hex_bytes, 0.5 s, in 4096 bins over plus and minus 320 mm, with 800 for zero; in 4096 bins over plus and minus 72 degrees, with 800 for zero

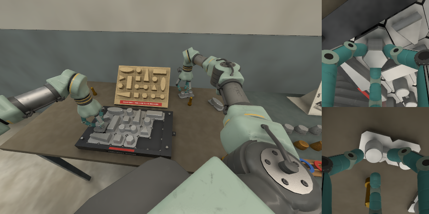R 172 457 670, 0 100 -1, 100 0 -4, 40, tips 0 -28 147, 24 14 147, -24 14 146. L -318 443 343, -1 100 0, 11 0 99, 27, tips 0 22 145, 19 -11 146, -19 -11 146. Base. Camera 493, 0 69 72, 100 0 0

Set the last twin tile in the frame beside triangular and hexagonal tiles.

7FB7FA893800800800B7580080080080080080080080080080580385181F7FC800E91800800800800800800800800800800800800
